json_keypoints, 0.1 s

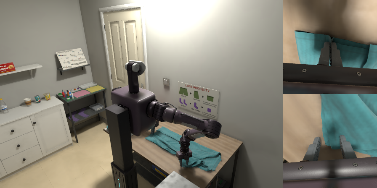R 265 -270 23, 0 0 -100, 86 -50 0, 41. L 408 190 29, -27 -7 -96, 96 -1 -27, 2. Base. Camera -697 -884 1100, 63 68 -39, 71 -70 -7
{"right": {"points": [265.0, -270.7, 142.8, 238.7, -254.9, 22.9, 291.2, -285.4, 22.7]}, "left": {"points": [440.5, 197.7, 144.7, 418.9, 189.6, 26.4, 397.5, 189.8, 32.4]}, "base": [0.0, 0.0, 0.000]}

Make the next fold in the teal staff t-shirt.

{"right": {"points": [264.5, -270.9, 140.7, 238.3, -255.1, 20.7, 290.8, -285.5, 20.6]}, "left": {"points": [440.6, 197.7, 144.6, 417.8, 189.7, 26.7, 398.5, 189.8, 32.1]}, "base": [-0.1, 0.0, 0.000]}
